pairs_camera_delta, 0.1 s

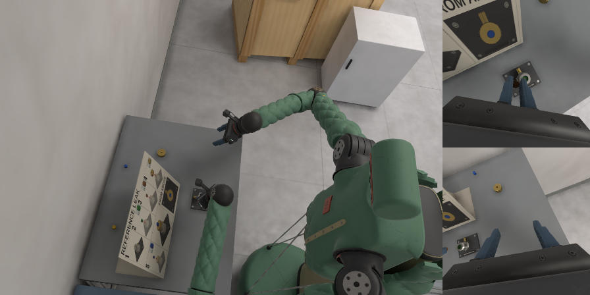R -15 -50 1623, -67 26 70, 24 -81 53, 70. L -88 213 1546, -44 15 88, 71 -55 45, 15. Camera 2388, 13 -51 -85

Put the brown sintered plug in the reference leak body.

R: position x=+0 y=+0 z=+0 | L: position x=+4 y=-16 z=+24 rotation rx=-0.2 ry=+1.5 rz=+3.2 grip=-14
